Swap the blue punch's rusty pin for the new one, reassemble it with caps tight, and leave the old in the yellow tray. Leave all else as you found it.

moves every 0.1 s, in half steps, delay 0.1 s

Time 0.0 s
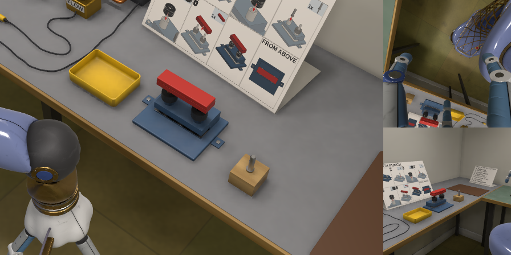C551 R470718359500600500421500561142t500418647i571541647m429541647e392630360

hold
B503500500
B511500500
B521501500
B530501500
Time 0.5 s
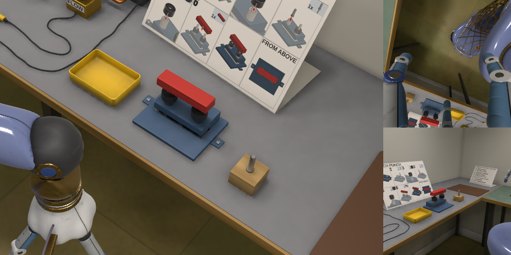C551 R471718362500600501421500561142t500418647i571541647m429541647e394630361

B537501500
B542501501
B543502501
B541502500
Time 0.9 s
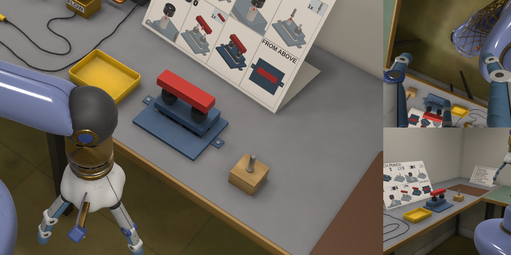C551 R481718376500600500421500561142t500418647i571541647m429541647e402630374

B536501500
B529501500
B520501500
B510500500
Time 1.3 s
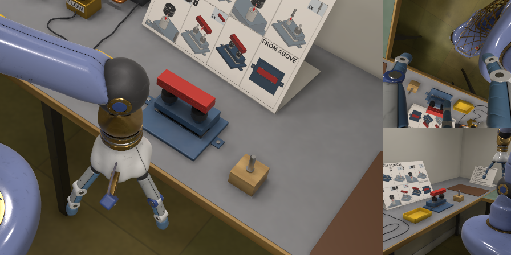C551 R489718387500600500421500561142t500418647i571541647m429541647e411630386

hold
hold
hold
hold
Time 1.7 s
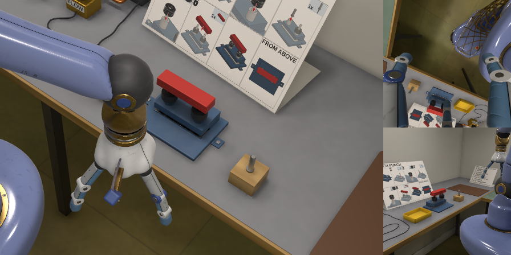C551 R490718388500600500421500561142t500418647i571541647m429541647e413630388

hold
R506502520500510500500t500501500i499500500m501500500
R513506542500520500500t500505502i493496503m507496503
R521510566500532500500t500502500i498499500m502499500
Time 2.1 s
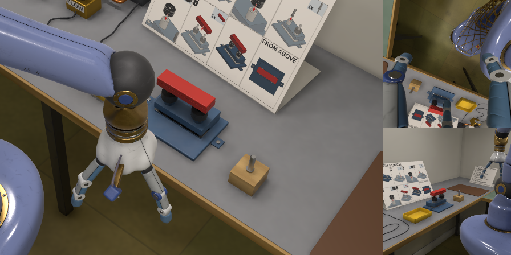C551 R491718391500600500424500565142t500419647i570541647m430541647e413630389

R527512584500540500500t500504499i497498499m503498499
R532514597500546500500t500502499
R536514599501548498500t500505499i498499499m502499499
R533512600503550499500t500504500i496498500m504498500
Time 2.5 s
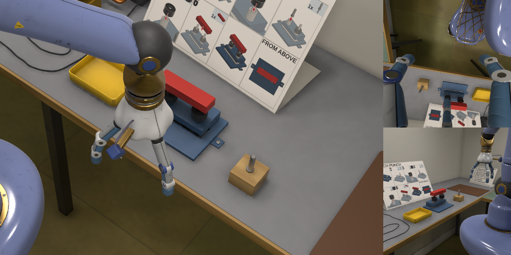C551 R497721410500600499447501585137t500423647i566538647m434538647e421629396

R530512601503550499500t500506500i496498500m504498500
R534514603501550498500t500503500i496498500m504498500
R535514604501550498500t500505500i494497500m506497500
R535514604503550499500t500508500i496498500m504498500
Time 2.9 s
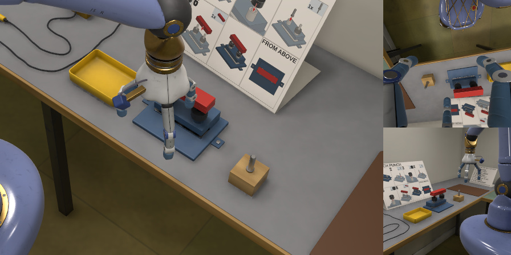C551 R504724432500600499482501598125t500429647i561536647m439536647e431631407

R536514602503550499500t500509500i495497500m505497500
R533514600501550498500t500508500i496497500m504497500
R531516599501550498500t500506500i494496500m506496500
R530516601503552499500t500505500i492495500m508495500
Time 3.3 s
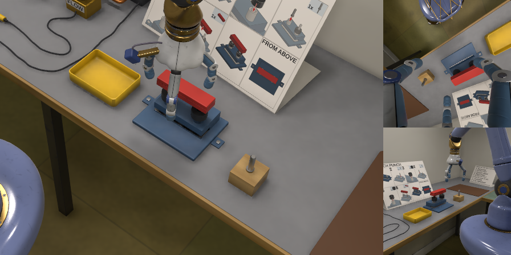C551 R510727454500600499520501598110t500439647i555532647m445532647e440636421

R529518599503552499500t500505500i494497500m506497500
R526524586501546498500t500506500i496498500m504498500
R522530562501538498500i496498500m504497500
R513536532502522497500t500500501i492495500m508495500
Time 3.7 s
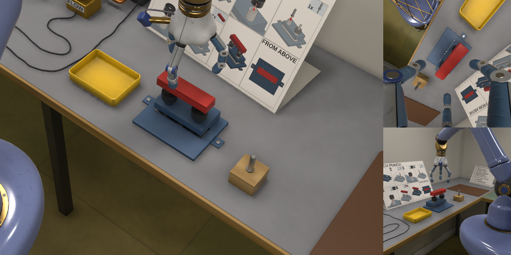C551 R516732473499600499553501585096t500446647i549529647m451528647e448644436

R505540508t500510499i478487497m522487497
R500528500t500499500i499499500m501500500
R500512500t500500499
R500504500t500496500
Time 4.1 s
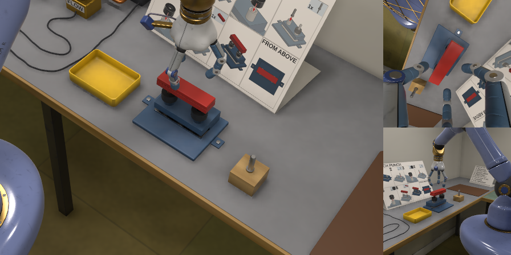C551 R517739476501600500558500581075t500450647i538522646m462522646e450648440

hold
Rm498501500
hold
R500502500t500503500i498499500m502498500e498502506
R500514500t500505500i496498500m504497500e501506510
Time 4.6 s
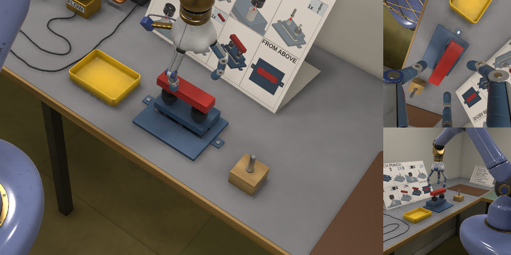C551 R517739476501600500558500581088t500448646i545526647m455526647e450648440

R500526500500502500500t500508500i493496500m506496500
R501532498t500511500i490494500m510494500
R502536497502502501500t500502500i497498500m503498500
R502536497t500506499i492496499m508495499
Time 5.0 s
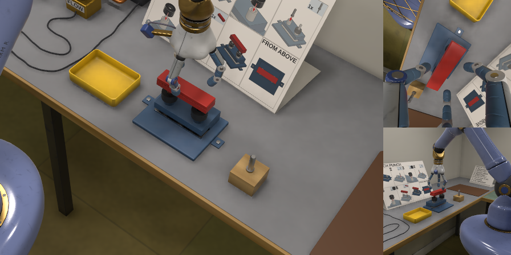C551 R517745476501600500559500581070t500457647i537521647m462521647e451649442

R502532497500500500500t500503500i497498500m503499500
R500520500t500510500i493496500m507496500
R502512501t500511500i491494500m510495500
Rt500501500i498499500m502499500
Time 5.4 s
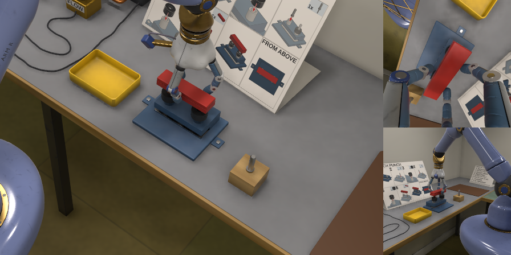C551 R517751476500600500559500580058t500464646i532518647m468518647e453651443

R500500500t500504499i493496498m507496498
Rt500506498i491495497m509495497
Rt500510497i488493496m512493496
hold
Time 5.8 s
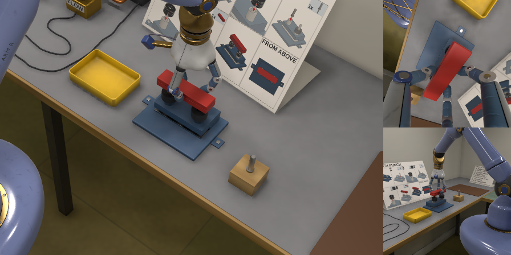C551 R517751476500600500559500580043t500468646i524515645m476515645e453652443

Rt500509498i494494498m506495498
R500496500t500510498m503495499
R499478497i497494499
R497462501m503494499
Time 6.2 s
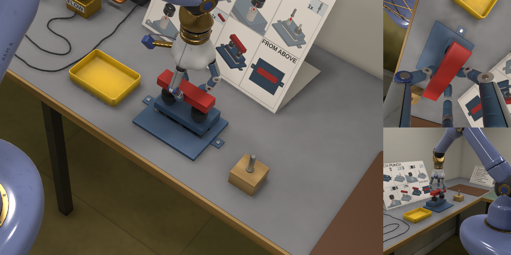C551 R517751476500600500559500580039t500469646i521514645m479514645e453652443

R495466526
R493480555t500509497i497493498m502493498
R486504584
R481522602
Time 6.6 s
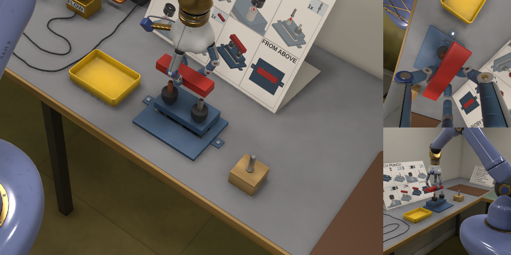C551 R516745483500600500559500580039t500469646i522514645m479514645e451651444

R481538607
R483548603
R489558591i498492498m501494499
R493570577
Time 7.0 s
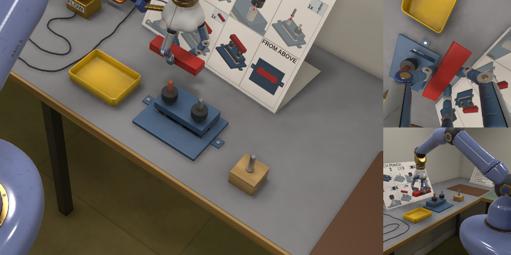C551 R512754506500600499559501580039t500468646i521514645m479513645e453663456

R495576552
R498574529
R499558513
R500542504t500507498i499495499m501496499
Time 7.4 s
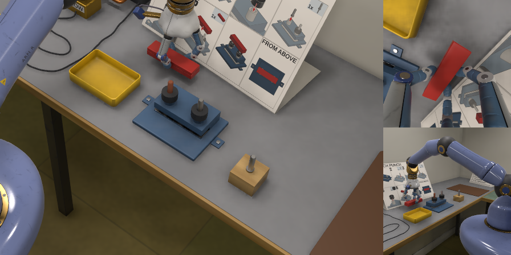C551 R511770516500600499559501580039t500468646i522513645m479513645e456677464

R500524500t500503500i500498500m500498500
R501512498t500499500i501500500m499500500
Rt500499500i501501500m499501500
Rt500498500i502501500m498501500
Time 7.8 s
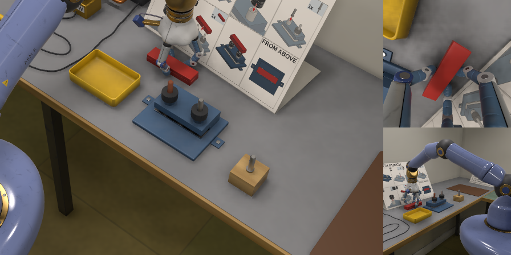C551 R511774516500600500559500580041t500466647i522514645m478514645e457680465

Rt500498500i503501500m497501500
Rt500495499i508504500m492504500
Rt500494500i510505501m490505501
Rt500496500m491504501
Rt500499500i505502501
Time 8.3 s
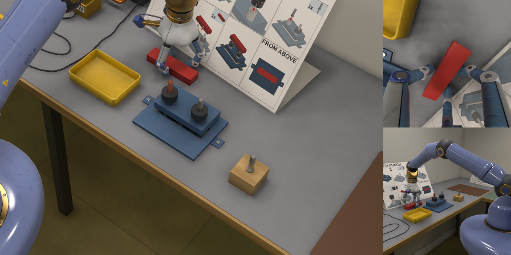C551 R511774516500600500559500580054t500461646i529517646m472517645e457679465

R498496499m497501501
R498482499i502501500e489492502
R497464498500506500500i501500500e488484500
R497448498500534500500
